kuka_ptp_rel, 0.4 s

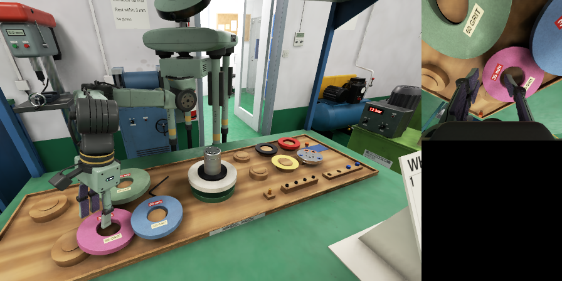R joints 36 101 -85 87 87 -97 -117, 823 33 54, 17 -18 -97, 25 96 -13, 52. Torso joints 614. Base. Camera 1062 393 418, -85 -26 -45, -28 96 -1

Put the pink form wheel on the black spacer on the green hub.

PTP_REL {A1 -0.06, A2 -0.05, A3 -0.09, A4 -0.06, A5 -0.11, A6 -0.07, A7 -0.01}
GRIP(0.3)
